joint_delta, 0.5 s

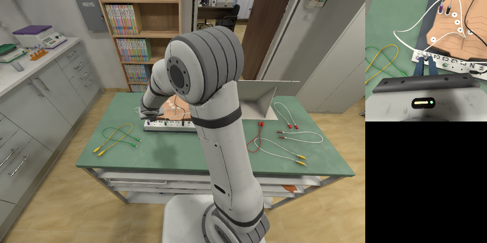R joints -37 24 117 -63 13 79, 546 314 133, 54 16 -82, 28 -96 0, 11. Torso joints 540. Base. Head 0 48. Camera 3 150 690, 67 0 -74, 0 -100 0

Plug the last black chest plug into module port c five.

R499544510267485741489 B500500500
